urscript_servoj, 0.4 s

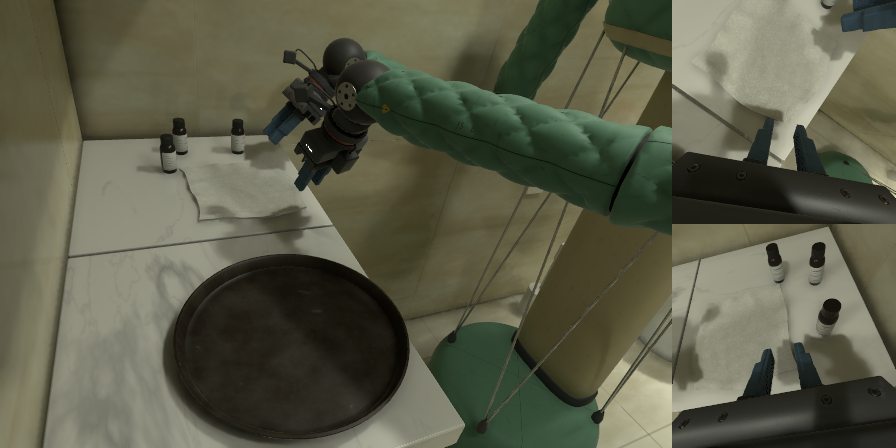R joints 1 10 0 109 10 -65 1, 750 -308 73, 69 3 -72, 5 -100 0, 28. L joints 53 23 -80 93 55 -58 1, 738 -111 72, 17 -42 -89, -92 -40 1, 28. Torso joints 930. Camera 996 511 437, -39 -74 -56, -92 38 14
servoj([0.0165, 0.1738, 0.0004, 1.8979, 0.1768, -1.1410, 0.0107]) # right
rq_move(191) # right
servoj([0.9164, 0.4100, -1.4039, 1.6204, 0.9662, -1.0190, 0.0254]) # left
rq_move(191) # left
set_torso([0.930])

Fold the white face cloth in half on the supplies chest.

servoj([0.0002, 0.1756, 0.0058, 1.8872, 0.1831, -1.0965, 0.0062]) # right
servoj([0.9113, 0.3615, -1.4116, 1.5727, 0.9581, -0.9912, -0.0190]) # left
